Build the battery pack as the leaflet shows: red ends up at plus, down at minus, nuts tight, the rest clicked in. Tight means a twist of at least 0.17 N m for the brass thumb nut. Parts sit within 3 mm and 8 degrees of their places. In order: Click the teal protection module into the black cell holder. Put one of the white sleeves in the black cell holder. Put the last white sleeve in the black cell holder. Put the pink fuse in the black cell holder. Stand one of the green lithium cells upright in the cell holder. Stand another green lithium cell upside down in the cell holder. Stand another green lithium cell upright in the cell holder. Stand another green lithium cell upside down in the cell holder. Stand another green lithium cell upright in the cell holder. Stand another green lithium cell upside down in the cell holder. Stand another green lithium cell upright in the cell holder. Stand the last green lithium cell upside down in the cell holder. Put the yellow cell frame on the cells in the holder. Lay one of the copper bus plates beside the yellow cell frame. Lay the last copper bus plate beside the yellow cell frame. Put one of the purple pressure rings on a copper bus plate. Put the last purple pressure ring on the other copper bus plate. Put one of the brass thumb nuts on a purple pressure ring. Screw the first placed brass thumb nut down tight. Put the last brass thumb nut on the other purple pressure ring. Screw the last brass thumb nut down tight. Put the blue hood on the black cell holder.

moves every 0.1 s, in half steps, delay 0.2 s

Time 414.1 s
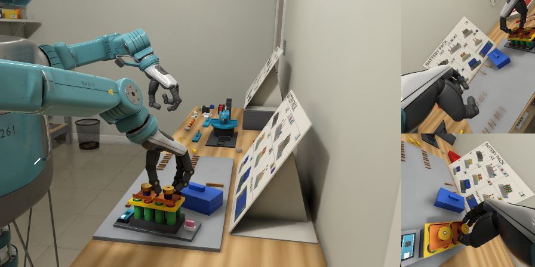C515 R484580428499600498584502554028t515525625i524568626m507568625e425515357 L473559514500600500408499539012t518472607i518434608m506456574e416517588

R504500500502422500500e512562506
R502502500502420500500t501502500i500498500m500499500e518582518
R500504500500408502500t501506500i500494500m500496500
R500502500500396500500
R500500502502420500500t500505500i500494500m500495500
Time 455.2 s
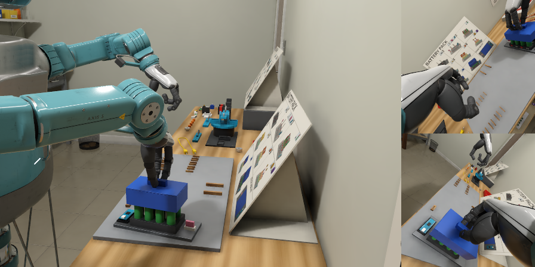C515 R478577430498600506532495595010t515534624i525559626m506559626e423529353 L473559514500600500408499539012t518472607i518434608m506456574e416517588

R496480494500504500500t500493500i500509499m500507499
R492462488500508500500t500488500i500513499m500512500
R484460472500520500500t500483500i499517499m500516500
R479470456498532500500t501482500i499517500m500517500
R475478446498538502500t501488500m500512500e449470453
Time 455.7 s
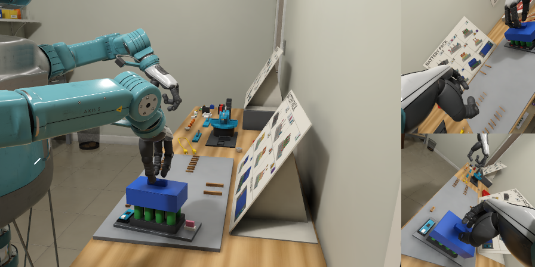C515 R477572428499600506535495594025t515526624i525567625m506567625e422527352 L473559514500600500408499539012t518472607i518434608m506456574e416517588

R473482446498538502500
R473484448498538502500t500498500
R473486448498538502500
R473486446498536502500
R473486446498536500500
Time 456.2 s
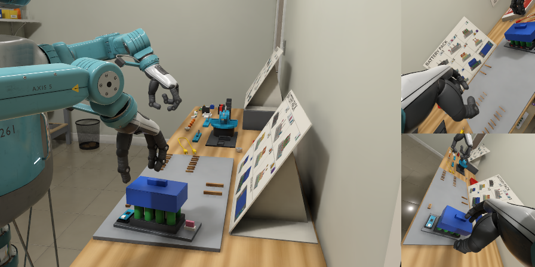C515 R471566415500600504563497578059t515509624i524584625m506584625e409521341 L473559514500600500408499539012t518472607i518434608m506456574e416517588

R473488448498538502500
R475490448498538502500
R475490448498538502500
R473490448498538502500
R473490448498538502500
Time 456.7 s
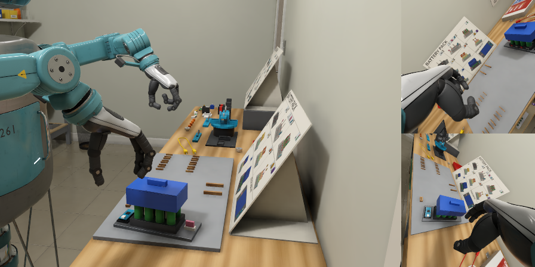C515 R464563401500600503585498552060t515509624i524584625m506584625e395519333 L473559514500600500408499539012t518472607i518434608m506456574e416517588

R473490448496536502500
R473490446496536502500
R477492450498536500500
R484496468498524500500
hold
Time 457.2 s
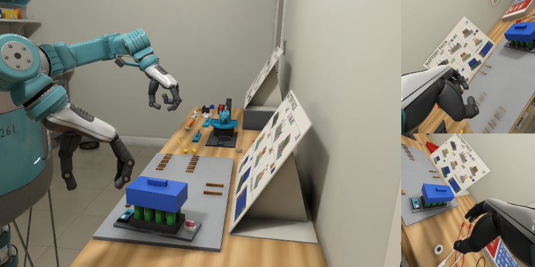C515 R457560387500600501598500521060t515509624i524584625m506584625e383520329 L473559514500600500408499539012t518472607i518434608m506456574e416517588

hold
hold
hold
hold
hold
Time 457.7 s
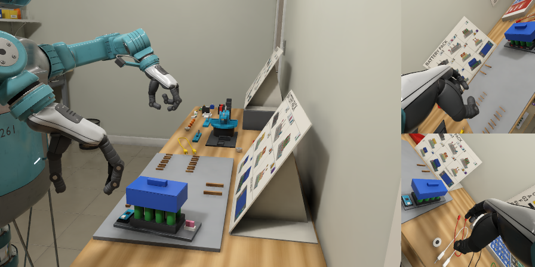C515 R455560383500600500599500510060t515509624i524584625m506584625e380520328 L473559514500600500408499539012t518472607i518434608m506456574e416517588

hold
hold
hold
hold
hold
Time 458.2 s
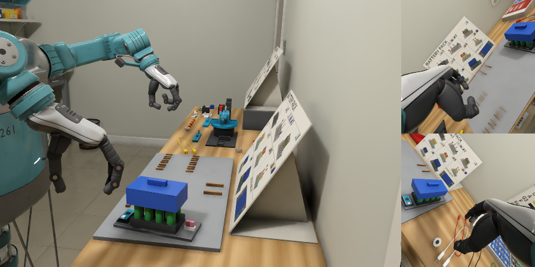C515 R455560383500600500599500510060t515509624i524584625m506584625e380520328 L473559514500600500408499539012t518472607i518434608m506456574e416517588

hold
hold
hold
hold
hold
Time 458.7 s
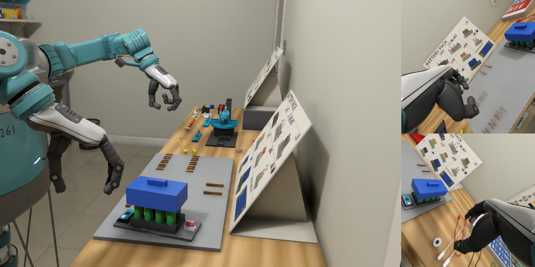C515 R455560383500600500599500510060t515509624i524584625m506584625e380520328 L473559514500600500408499539012t518472607i518434608m506456574e416517588

done
